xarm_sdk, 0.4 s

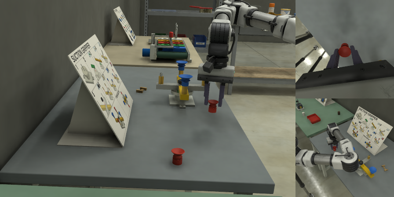R 533 181 92, 0 0 -100, 100 9 0, 34. Base. Camera 352 1271 452, 34 -89 -31, -93 -36 3
arm.set_servo_cartesian([533.1, 180.7, 91.5, -179.9, 0.0, 95.1])
arm.set_gripper_position(261)
base.move(0.0, 0.0, 0.0)

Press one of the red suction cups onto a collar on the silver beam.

arm.set_servo_cartesian([537.3, 165.8, 95.4, -179.9, 0.0, 95.1])
arm.set_gripper_position(10)
